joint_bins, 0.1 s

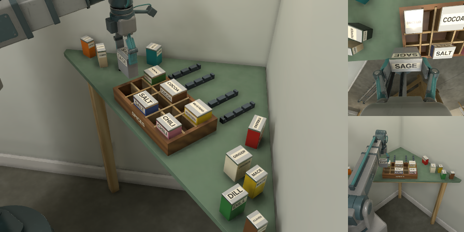R joints -36 98 53 62 0 -98 -6, 510 334 156, 0 0 -100, 67 -74 0, 69. Torso joints 630. Camera 782 -543 711, -11 74 -66, 99 14 0

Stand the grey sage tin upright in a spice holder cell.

134 128 131 131 129 128 120 158 128
